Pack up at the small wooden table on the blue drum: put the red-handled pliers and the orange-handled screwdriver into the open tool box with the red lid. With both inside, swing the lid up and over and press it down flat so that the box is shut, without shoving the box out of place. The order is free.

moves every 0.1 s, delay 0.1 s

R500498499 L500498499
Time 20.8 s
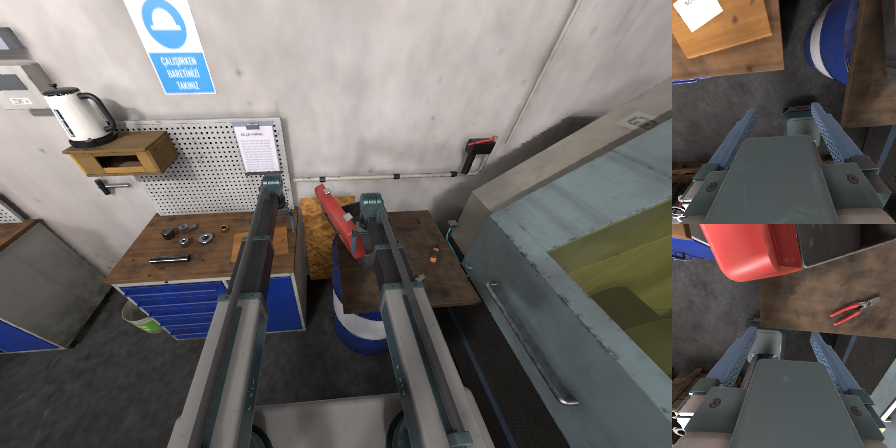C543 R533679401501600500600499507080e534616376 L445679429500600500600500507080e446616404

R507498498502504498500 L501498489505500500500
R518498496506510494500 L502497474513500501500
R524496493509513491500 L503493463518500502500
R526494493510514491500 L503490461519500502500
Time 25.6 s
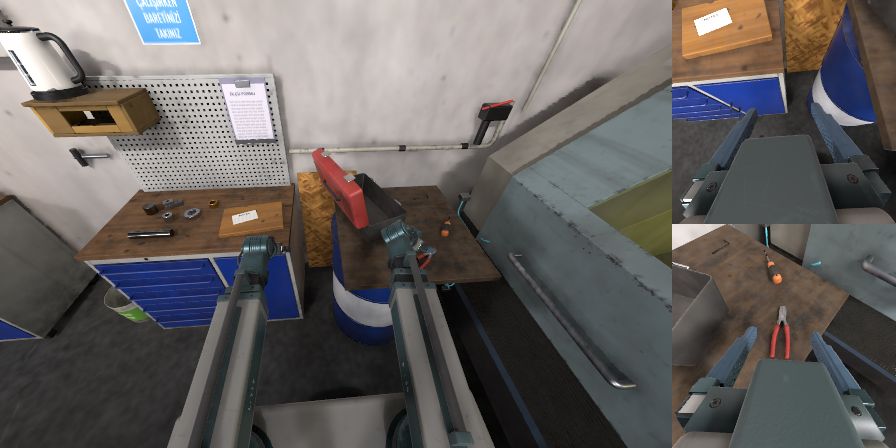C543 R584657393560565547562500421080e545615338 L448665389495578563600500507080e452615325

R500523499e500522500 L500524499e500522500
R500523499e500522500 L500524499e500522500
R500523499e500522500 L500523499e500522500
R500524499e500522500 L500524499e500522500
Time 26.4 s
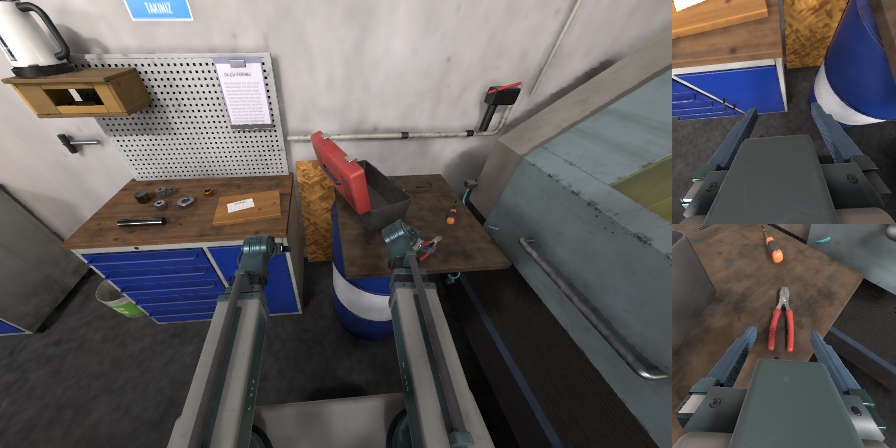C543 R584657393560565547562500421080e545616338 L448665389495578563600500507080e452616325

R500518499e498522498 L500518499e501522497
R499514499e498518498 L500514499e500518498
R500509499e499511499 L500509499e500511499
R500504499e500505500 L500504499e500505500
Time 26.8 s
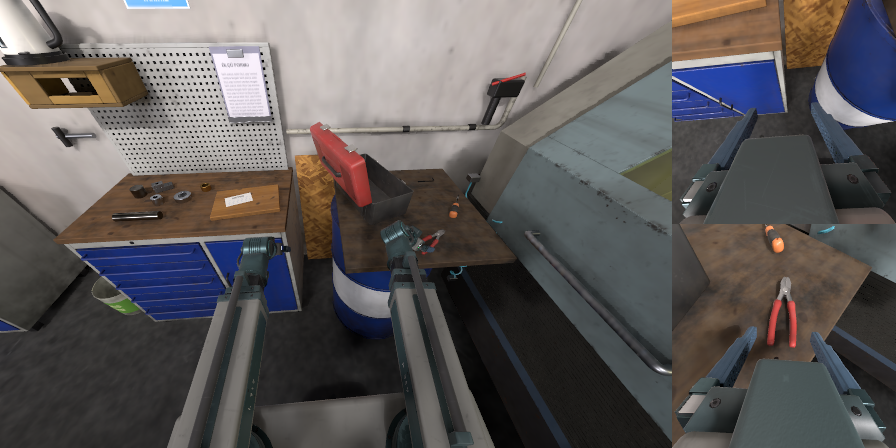C543 R583657393560564547562500421080e545616338 L448664389495577564600500507080e452616324

hold
hold
R509504506498500503500
R518511514496500506500
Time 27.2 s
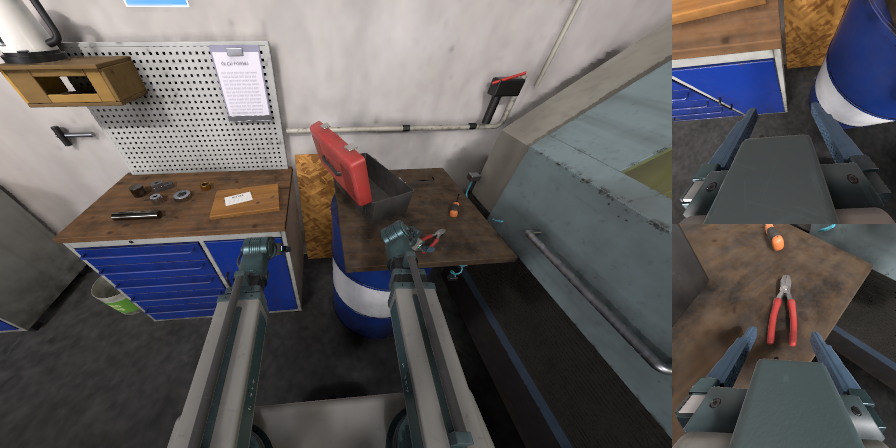C543 R585657394559565547562500421080e546616339 L448664389495577564600500507080e452616324

R521513517495500507500
R521512517495500507500
R521512516494500507500
R519511515495500506500
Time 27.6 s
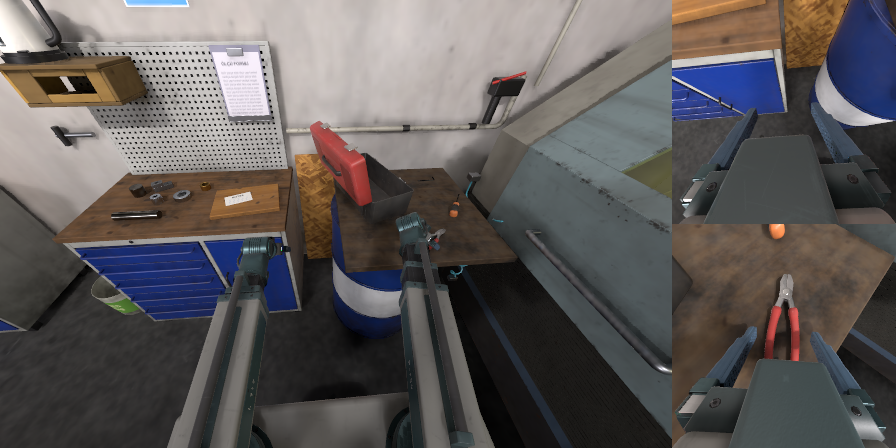C543 R594664401552575541562500421080e557616351 L448665389495577564600500507080e452616324

R512506509497500504500
hold
hold
R499498499500500500460
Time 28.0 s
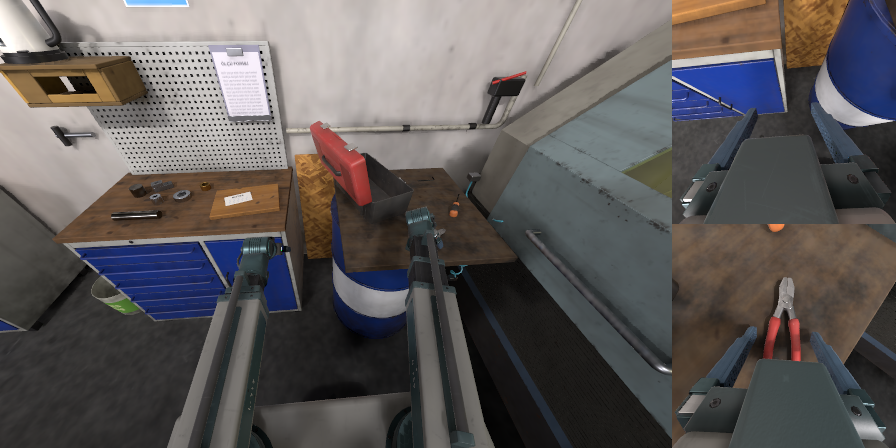C543 R597665404549578539562500421080e561616355 L448665389495577564600500507080e452616324

R500499500500500500460
R500499499500500500460
R500498499500500500460
R500498499500500500460
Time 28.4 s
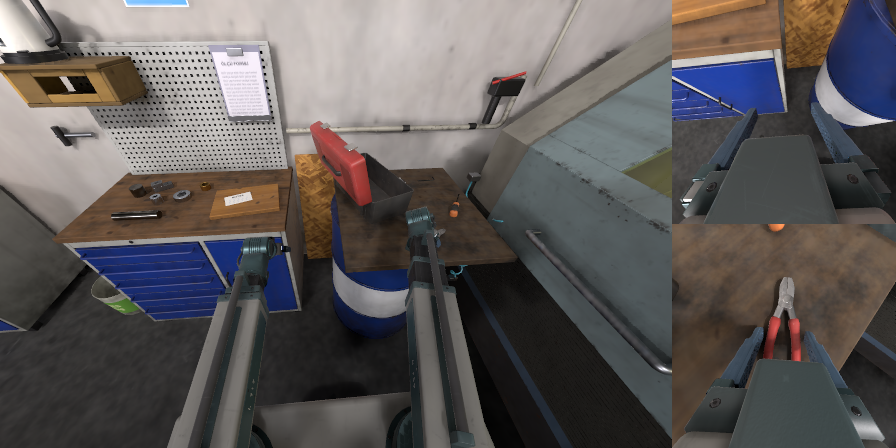C543 R597666404549578538562500421053e561616355 L448665389495577564600500507080e452616324

R500498499500500500490
R500498499500500500490
R500498499500500500490
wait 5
R500497499 L500497499
R500492499e499494499 L500492499e500494500
R499485499e499487499 L500486499e500487500
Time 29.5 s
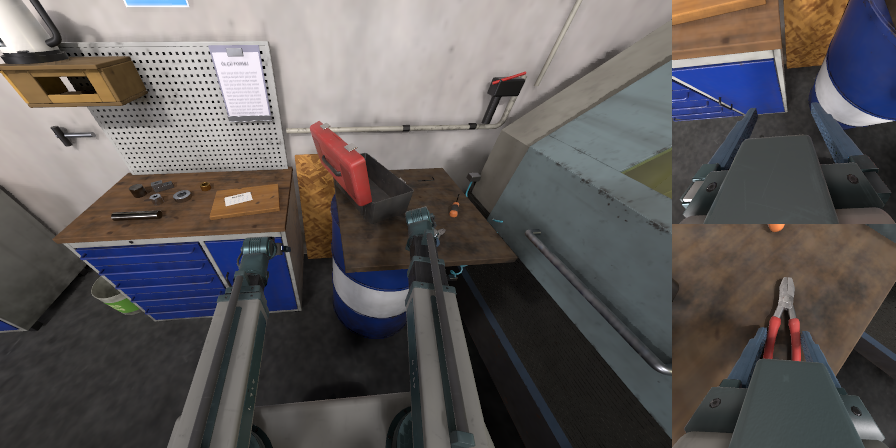C543 R597666404549578538562500421051e561617355 L448665389495577564600500507080e452617324

R499478499e499482498 L500479499e500482499
R499472498e498478497 L500473499e500478498
R500468498e497478495 L500469499e500478495
R500469499500500500500e498478497 L499470499e500478496
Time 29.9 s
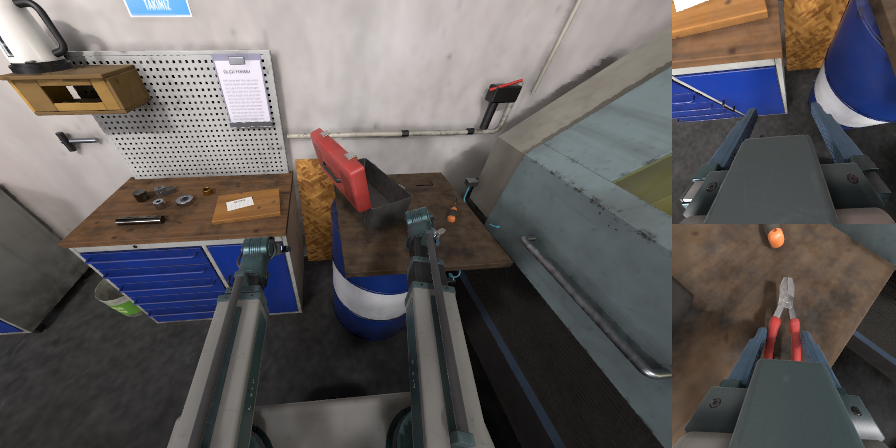C543 R597665404550577539562500421051e561616354 L448664389495576565600500507080e452616324

R500471499e499478498 L499472499e500478498
R500473499e500478499 L500474499e500478500
R500473499e500478499 L500474499e501478499
R500473499e500478499 L500473499e500478499
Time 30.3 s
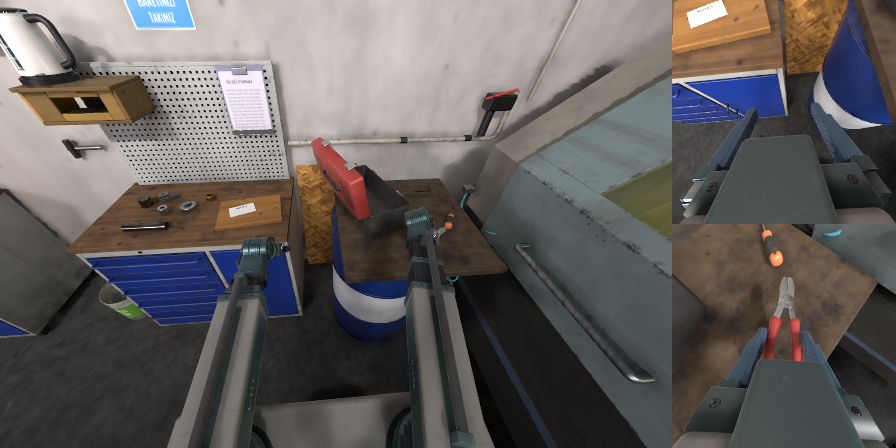C543 R597665404551577540562500421051e561618354 L448664389495576565600500507080e452618323

R499473499e500478499 L500473499e500478499
R499473499e500478499 L500473499e500478499
R500473499e500478499 L500474499e500478499
R500477499e502478500 L500477499e500478501
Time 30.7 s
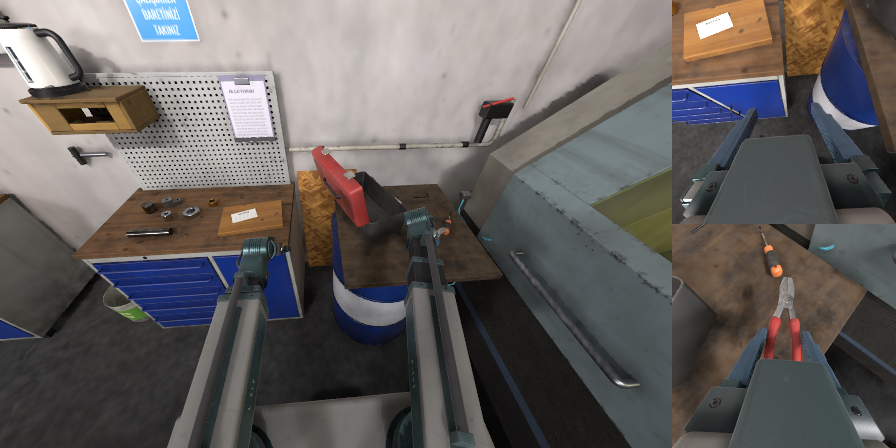C543 R597665404551577539562500421051e561618354 L448664389495576565600500507080e452618323

R500483498e502482501 L500483498e500482503
hold
R500497499 L499498499
hold
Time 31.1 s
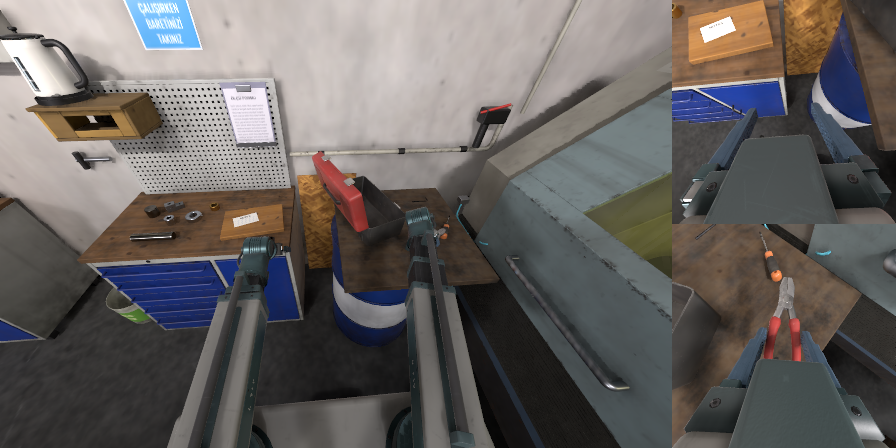C543 R597665404549578539562500421051e561616355 L448665389495577564600500507080e452616324

R499498499
hold
R498498501500499500500
R489498517500493500500
R479498536500485500500
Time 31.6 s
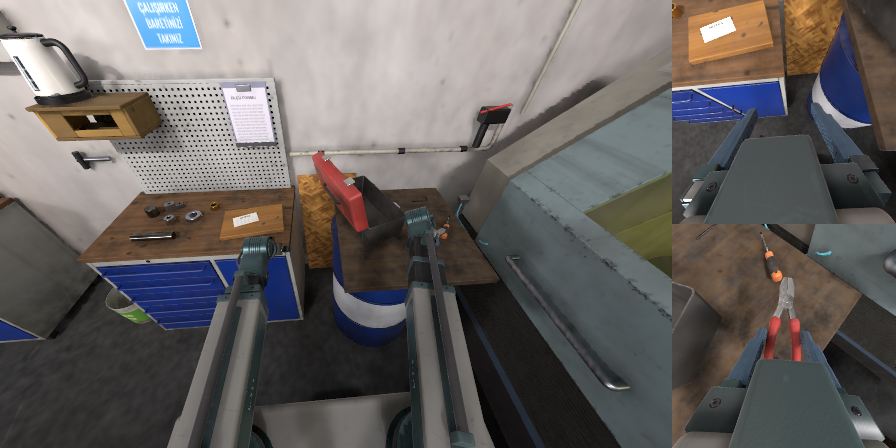C543 R596665405549578540563500422051e560616357 L447664389495577564600500507080e452616324

R473498546500482500500
R472498547501481500500
R472498547501481500500
R472498546500481500500
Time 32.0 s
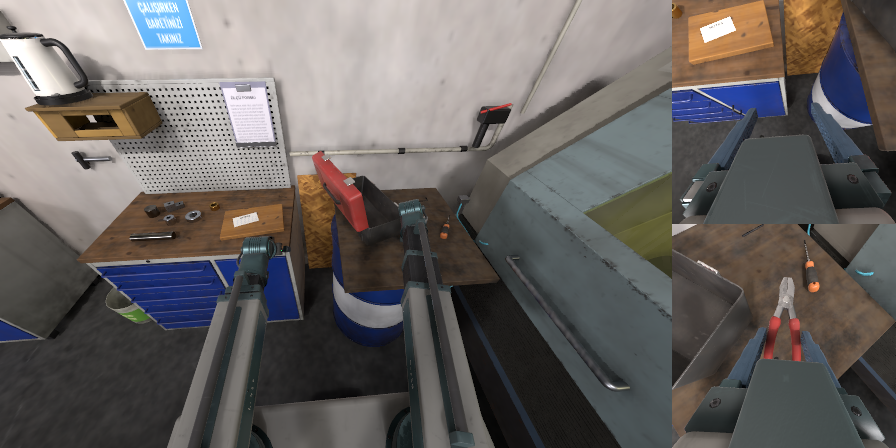C543 R585665425536578551582500442051e558616370 L447665389495577564600500507080e452616324

R472498546500481500500
R472497546501482500500
R472497545501482501500
R471497545500481501500
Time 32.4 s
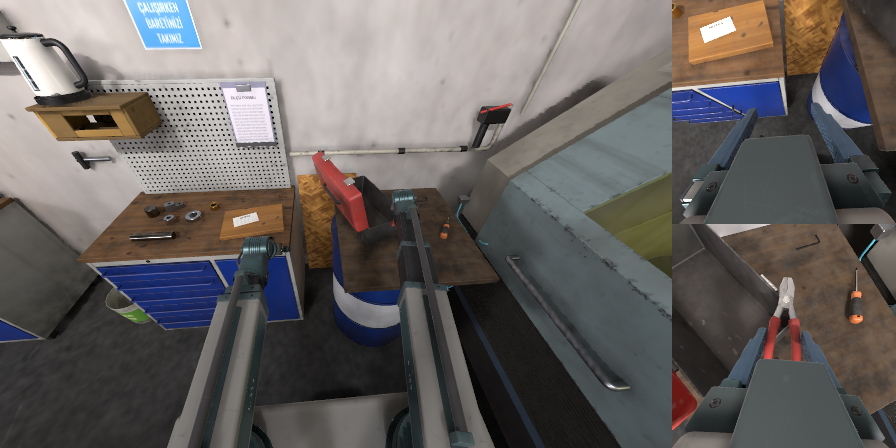C543 R573665446521578559594500467051e556616386 L447665389495577564600500507080e452616324

R472497545500481500500
R472497545500482500500
R472497545501482500500
R472498544501481500500
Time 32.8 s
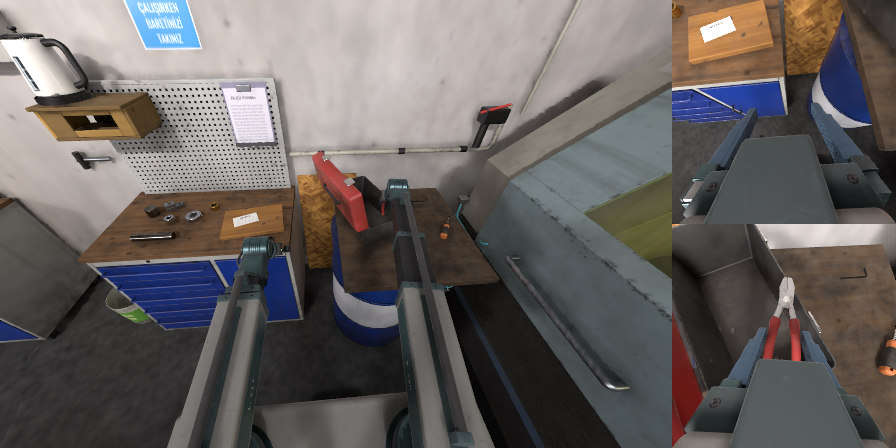C543 R561666467503578562600500495051e555616405 L447665389495577564600500507080e452616324

R472498544501481500500
R473497542500482500500
R483497527500489500500
R494497508
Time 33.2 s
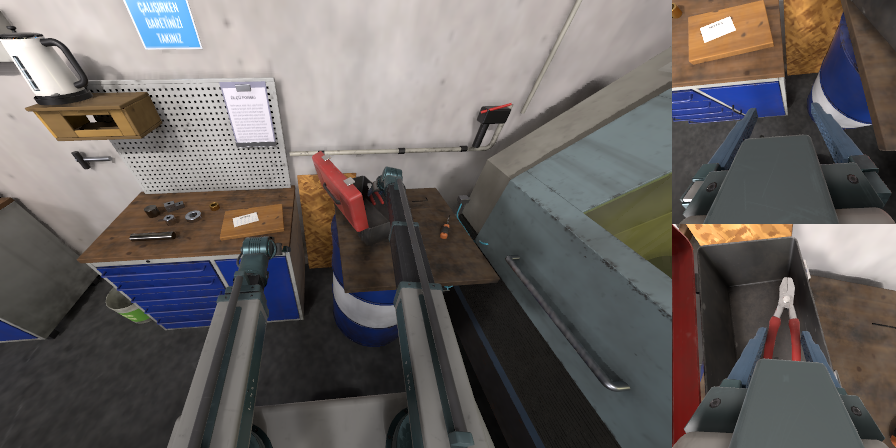C543 R550666484488578561598500520051e555616420 L447665389495577564600500507080e452616324

hold
hold
R501497499500500500500
R501500499e502503501 L500502499e500503501
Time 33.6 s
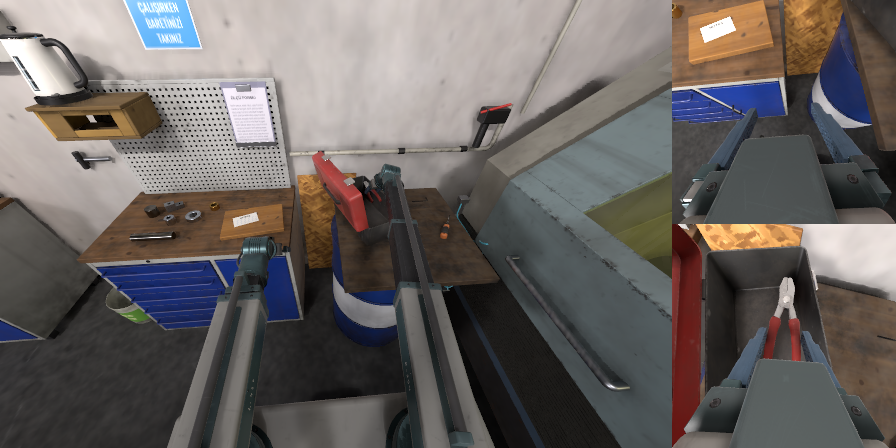C543 R548665487486578561597500523051e554616423 L447665389495577564600500507080e452616324

R500506499e501509500 L500507499e500509500
R500514499e500516501 L500515499e500516501
R500520499e500521502 L500521499e500521502
R500525499e500522503 L500526499e500522504
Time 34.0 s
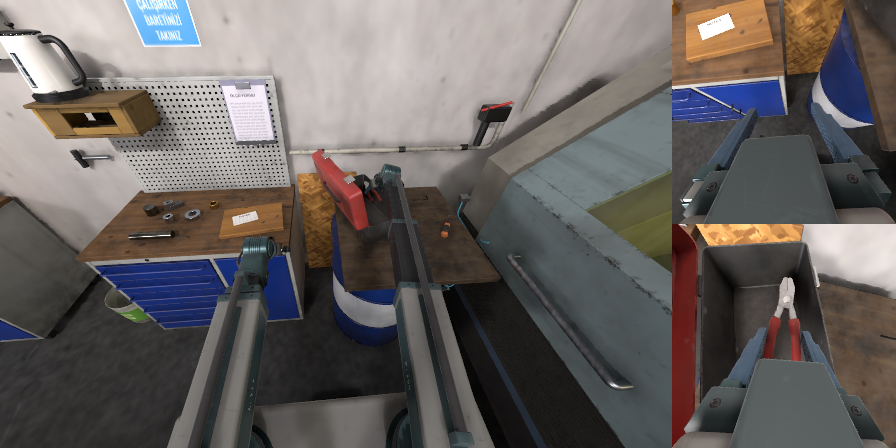C543 R549666487486578561597500523051e554616423 L447665389495577564600500507080e452616324

R500526499e500522504 L500527499e500522504
R500523499e500522502 L500524499e500522502
R500522498e500522500 L500523498e500522501
R500522498e500522500 L500524498e500522501
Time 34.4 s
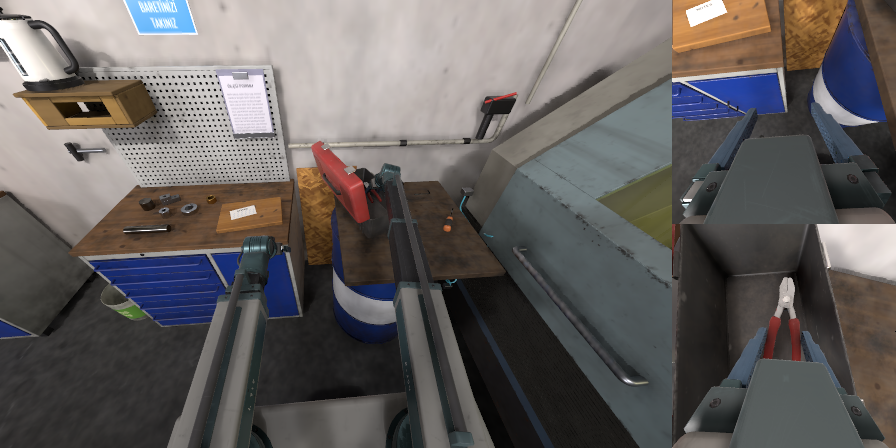C543 R549666487486579560597500523051e554617424 L448665389495578563600500507080e452617325

R500523499e500522501 L500524499e500522502
R500523499e500522502 L500524500e500522502
R499522499e500522501 L500523499e500522501
R499522499e500521501 L500523499e500521500
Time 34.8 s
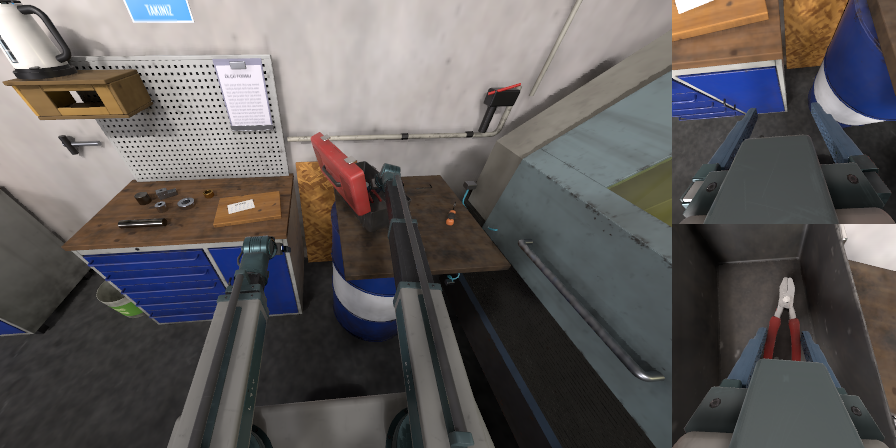C543 R549666487486579560597500523051e554618424 L448665389495578563600500507080e452618325

R500519499e501522499 L500520499e500522499
R500513499e502519497 L499514499e500519497
R500505498e501510498 L499506498e500510498
hold
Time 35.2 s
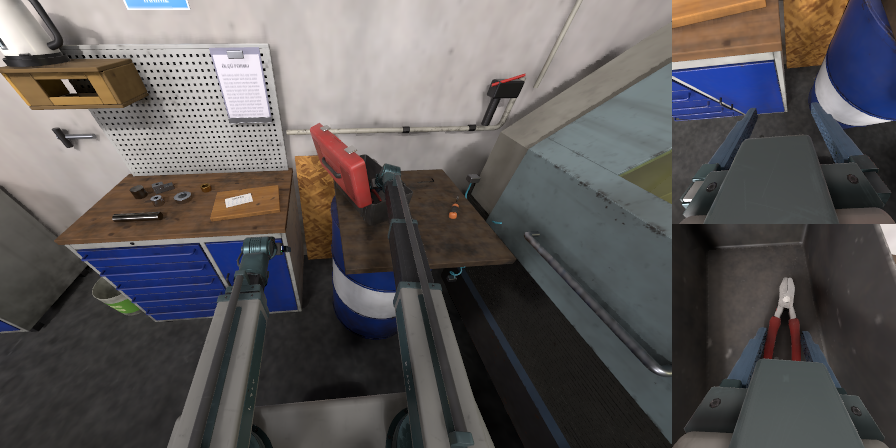C543 R549666487486578561597500523051e554616423 L447665389495577564600500507080e452616324

L500498499
hold
hold
R500498499500500500514
hold
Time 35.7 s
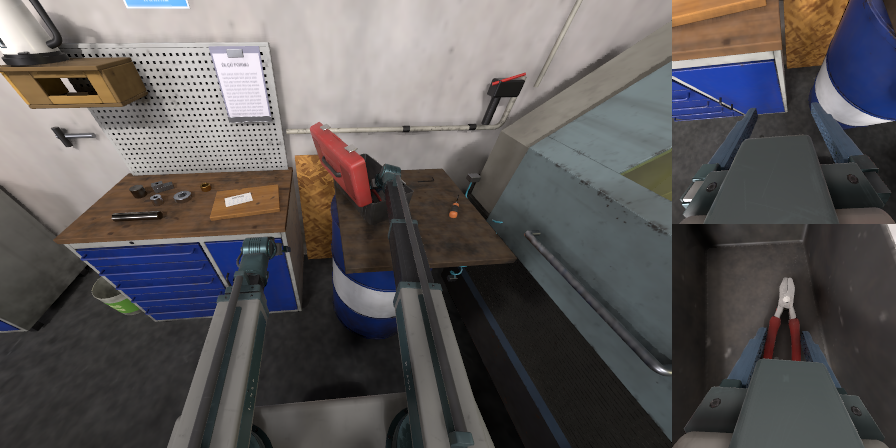C543 R549666487486578561597500523051e554616423 L447665389495577564600500507080e452616324

hold
hold
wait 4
R500495499 L500495499
R500488499e501490500 L500488499e501490500
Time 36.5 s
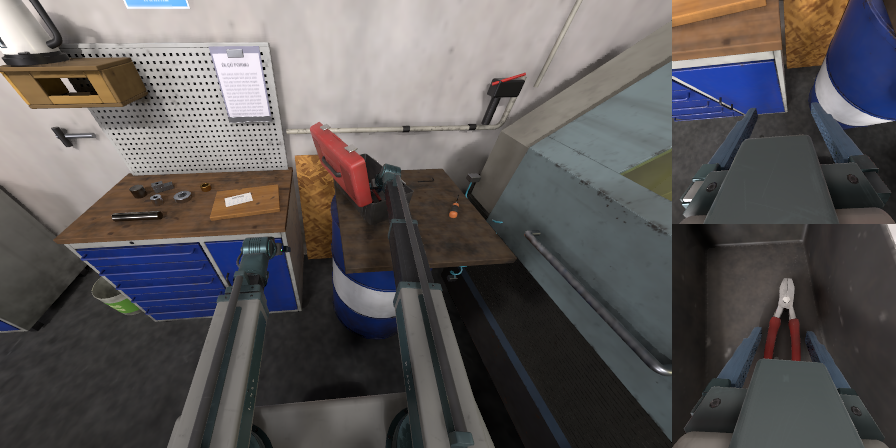C543 R549666487486578561597500523065e554616423 L447665389495577564600500507080e452616324

R500479499e501483500 L500480499e501483500
R500473499e501478499 L500474499e500478499
R500469499e501478497 L500470499e501478496
R500469499e501478497 L500470499e501478496
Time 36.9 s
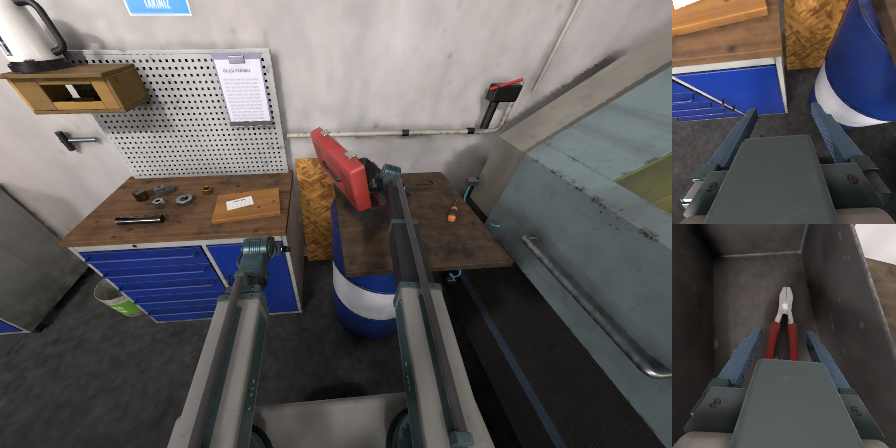C543 R549665487486578561597500523065e555616423 L448664389495576564600500507080e452616324

R500472499e501478499 L500472499e500478499
R500473500e501478500 L500473499e500478500
R500473500e500478500 L500474499e500478500
R500476499e500478502 L500477499e500478502
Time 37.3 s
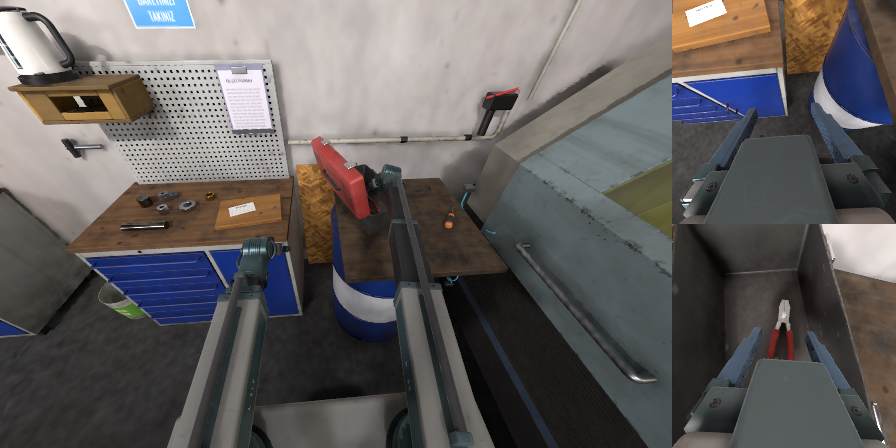C543 R549665487486577562597500523065e555616422 L448664389495576565600500507080e452616323

R499484499e500484503 L500485499e500484504
R499493499
hold
hold
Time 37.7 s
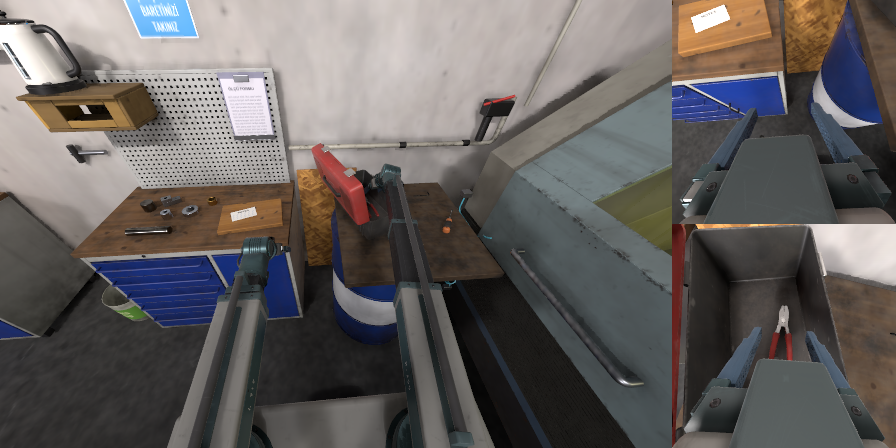C543 R549666487486578561597500523065e554616423 L448665389495577564600500507080e452616324

hold
R507489480506504501500
R514481462512508502500
R520478454513509502500
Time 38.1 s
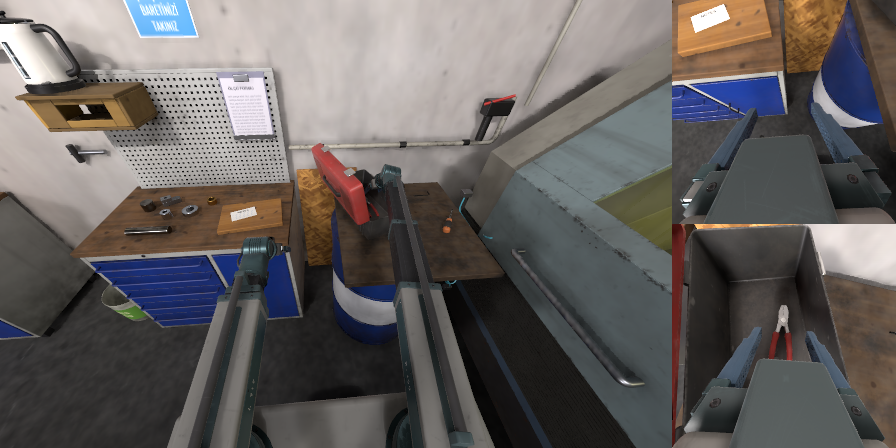C543 R551663481488574566598500519065e555616411 L448665389495577564600500507080e452616324

R524479458512509502500
R532483464509510501500
R540488469507511501500
R545491474504511500500
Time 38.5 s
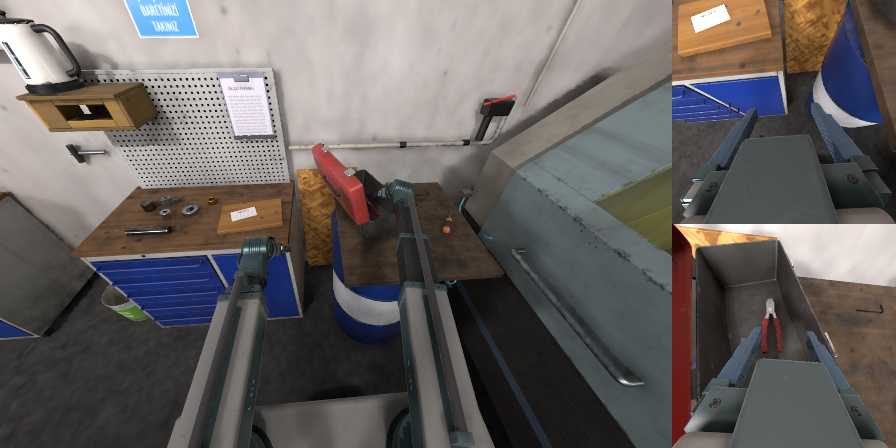C543 R563656464497563578600500504065e562616389 L448665389495577564600500507080e452616324

R548494477503511500500
R549495479502510500500
R550497480501510500500
R551498481500510500500
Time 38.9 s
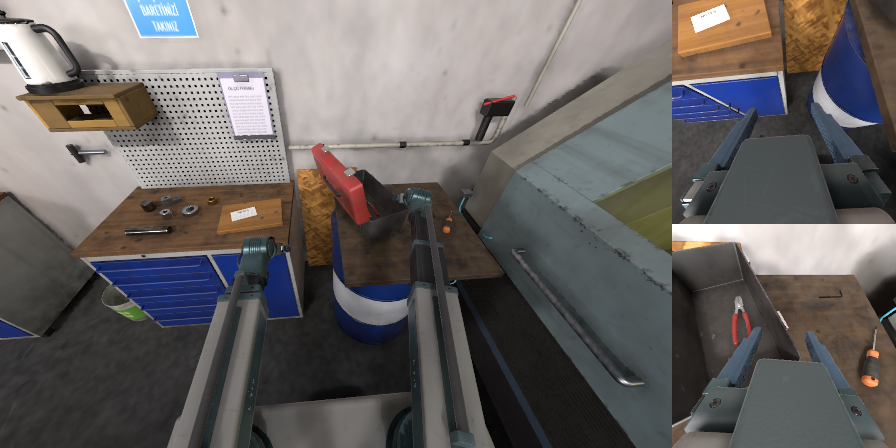C543 R584654455509560580599500488065e573616379 L448665389495577564600500507080e452616324

R551498482500510499500
R551498483500510499500
R550498483500510500500
R551498482500510500500
